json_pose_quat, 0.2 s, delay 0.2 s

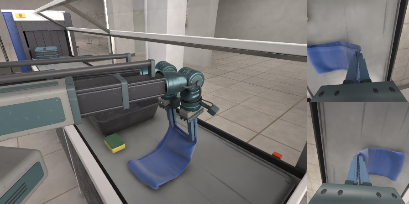R 413 -684 133, 14 -14 -98, -71 67 -19, 5. L 494 -605 134, 13 -14 -98, 71 -67 20, 7. Camera -139 -611 529, 90 13 -42, 13 -99 -1
{"right": {"position": [0.413, -0.684, 0.133], "rotation": [0.036, -0.393, 0.914, -0.090], "gripper": 0.005}, "left": {"position": [0.494, -0.605, 0.134], "rotation": [0.093, 0.914, 0.394, 0.034], "gripper": 0.007}}

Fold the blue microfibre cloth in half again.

{"right": {"position": [0.413, -0.684, 0.094], "rotation": [0.035, -0.393, 0.914, -0.089], "gripper": 0.004}, "left": {"position": [0.494, -0.605, 0.095], "rotation": [0.091, 0.914, 0.394, 0.034], "gripper": 0.006}}
